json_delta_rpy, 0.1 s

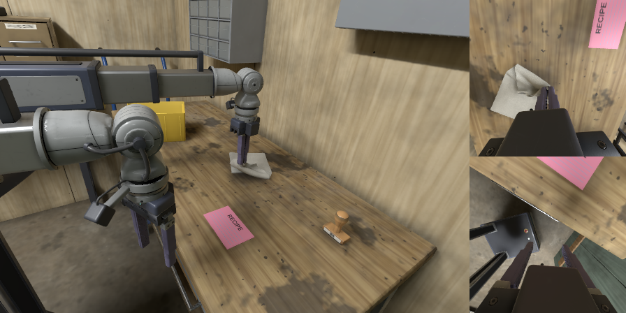R 475 125 977, 0 0 -100, 94 -34 0, 60. L 556 502 976, -1 0 -100, -61 -80 0, 3. Camera 665 -145 1356, -18 85 -49, 97 23 6

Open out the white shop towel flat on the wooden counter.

{"left": {"position": {"x": 3.0, "y": -9.8, "z": 0.1}, "rotation": {"roll": 0.3, "pitch": 0.0, "yaw": -8.5}, "grip": 0.01}}
